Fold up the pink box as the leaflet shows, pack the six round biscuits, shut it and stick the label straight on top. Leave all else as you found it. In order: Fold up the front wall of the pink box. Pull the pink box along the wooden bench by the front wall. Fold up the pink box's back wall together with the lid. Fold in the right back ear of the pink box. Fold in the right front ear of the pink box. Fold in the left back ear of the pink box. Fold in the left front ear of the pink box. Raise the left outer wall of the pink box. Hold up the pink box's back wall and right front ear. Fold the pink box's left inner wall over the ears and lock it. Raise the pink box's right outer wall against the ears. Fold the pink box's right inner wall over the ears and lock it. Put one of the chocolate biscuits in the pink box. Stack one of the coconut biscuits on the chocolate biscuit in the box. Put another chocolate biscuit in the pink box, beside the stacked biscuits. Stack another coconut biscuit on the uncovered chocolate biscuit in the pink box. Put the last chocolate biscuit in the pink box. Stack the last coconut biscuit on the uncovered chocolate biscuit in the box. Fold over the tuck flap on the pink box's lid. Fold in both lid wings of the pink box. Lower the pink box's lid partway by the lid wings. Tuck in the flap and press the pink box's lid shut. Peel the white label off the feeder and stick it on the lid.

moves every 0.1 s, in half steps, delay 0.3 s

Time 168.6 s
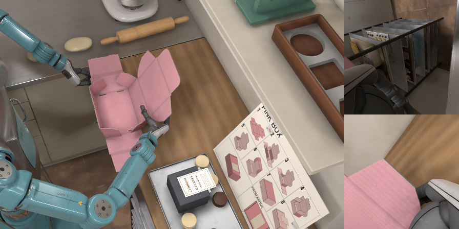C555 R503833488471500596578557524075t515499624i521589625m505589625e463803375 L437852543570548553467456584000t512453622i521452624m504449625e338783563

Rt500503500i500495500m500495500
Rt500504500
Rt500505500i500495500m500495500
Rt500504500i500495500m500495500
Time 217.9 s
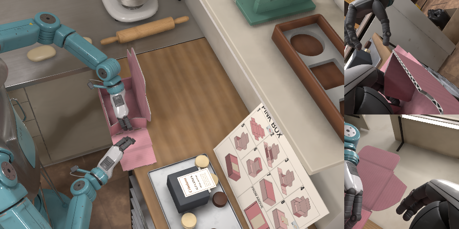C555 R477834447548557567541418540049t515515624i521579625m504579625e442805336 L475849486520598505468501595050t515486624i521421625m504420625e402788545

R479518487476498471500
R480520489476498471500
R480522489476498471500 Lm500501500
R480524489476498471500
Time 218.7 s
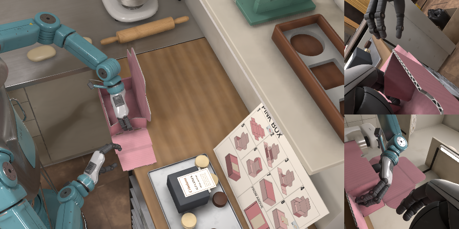C555 R469842441570552549505428569049t515515624i521579625m504579625e439805333 L476849486520598506467501595050t515486624i521420625m504420625e402788545

R489528494476500471500 Lm500501500
R490532493474498472500
R490534493474498470500
R493534494476498471500
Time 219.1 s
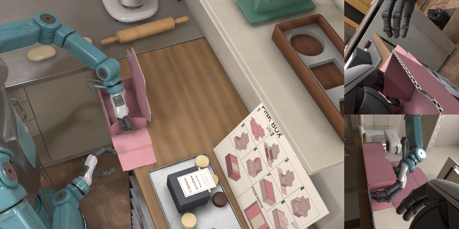C555 R466846439580544542492439579049t515515624i521579625m504579625e438807335 L475849486520598505468501595050t515486624i521421625m504421625e402788545

R497534497476498471500
R500534500474498472500
R503534501474500472500
R507532501475500469500
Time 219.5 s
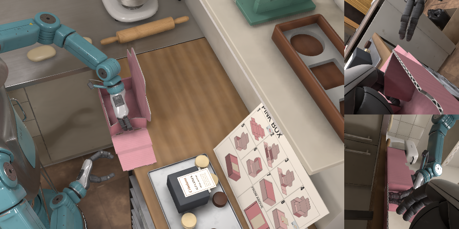C555 R465854438588531536478460589049t515515624i521579625m504579625e437810336 L475849486520598505468501595050t515486624i521421626m504421625e402788545

R512532501475498469500
R517528503474498472500 Lm501500500
R522524506478498475500 Li500495500
R530514509486500484500e514504518
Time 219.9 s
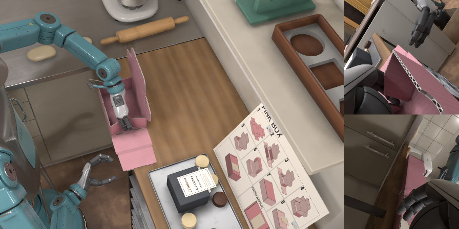C555 R466859438593518532472479594049t515515624i521579625m504579625e436813339 L475849486520598505468501595050t515486624i521421626m504421625e402788545

R538504512
R543498514
R540498511
R525500507
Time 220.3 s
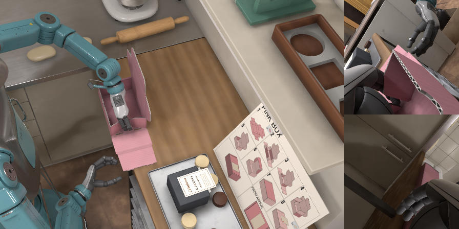C555 R472862440595509531469493595049t515515624i521579625m504579625e438815343 L475849486520598505468501595050t515486624i521421625m505421625e402788545

Li500496501m499501500
hold
hold
R502494499
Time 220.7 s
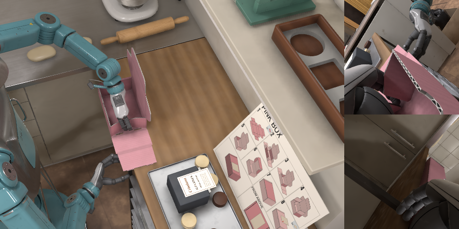C555 R477861441594510531469493595049t515515624i521579625m504579625e440814344 L475849486520598505468501595050t515486624i521421625m504421625e402788545

R502486499
R502482499501500502500
R504484498502498505500
R504484498503498507500
R505484498503500507500
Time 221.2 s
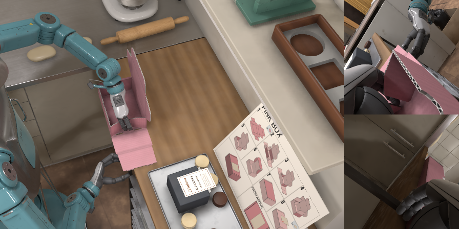C555 R477859441594510531469492595049t515515624i521579625m504579625e440813343 L475849486520598505468501595050t515486624i521421625m504421625e402788545

R505482498504500509500 Li501495500m500500499
R505480498504498514500m499500500
R505478498505498517500
R505478496505498517500 Li501496501
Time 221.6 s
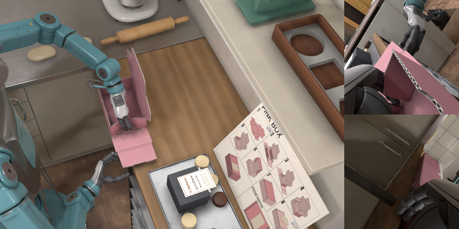C555 R478855441593516533469488594049t515515624i521579625m505579625e441811341 L475849486520598505468501595050t515486624i521421625m504421625e402788545

R505476498505498517500
R506476499505498517500 Lm501500500
R507476501506496519500 Lm501501501
R507474501504496520500
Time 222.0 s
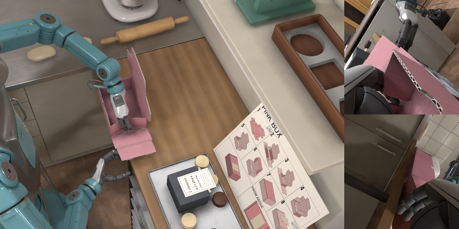C555 R478851440590526535469481593049t515515624i521579625m504579625e442807337 L476849486520598505467501595050t515486624i521421625m504421625e402788545

R508474503504496520500
R507474506504496520500
R505474507503496521500
R505476507503496521500 Li500495500m499500500
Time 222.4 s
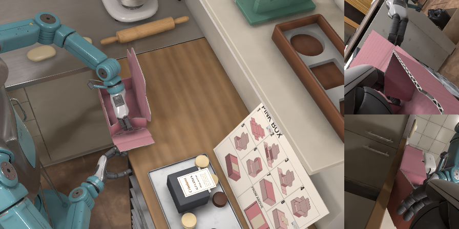C555 R479846440585536538470475592049t515515624i521579625m504578625e444802335 L476849486520598505467501595050t515486624i521421626m505421626e402788545

R504484505504496514500
hold
hold
Li500496501
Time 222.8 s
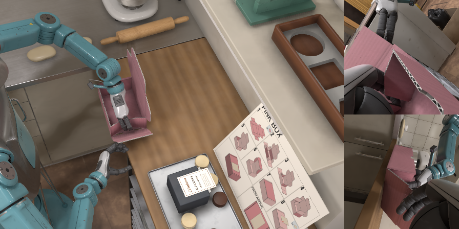C555 R480842442579545541471469590049t515515624i521579625m504578625e446798333 L476849486520598505467501595050t515486624i521421625m504421626e402788545

hold
Rm500501500 L499510498
L498502495m500501499
L499496487
L505490481
L508476474
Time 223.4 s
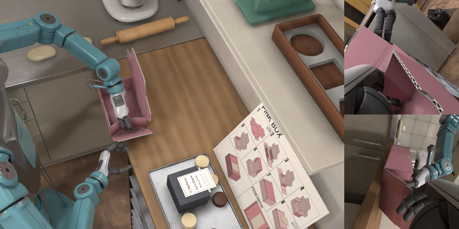C555 R480842442579545542470469590049t515515624i521579625m504579625e446798333 L475849486520598506467501595050t515486624i521421626m504421626e402788545

L510462467i501499500m500500501
L507444475
L504424489i500500499
L500434500
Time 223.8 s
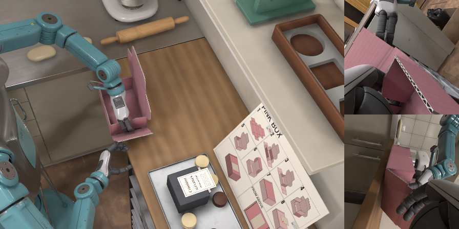C555 R480842442579545542470469590049t515515624i521579625m504579625e446798333 L476845482519598507467500595051t515486624i521419626m504421625e405786543

L498464501i500502499
Li500502500
hold
hold
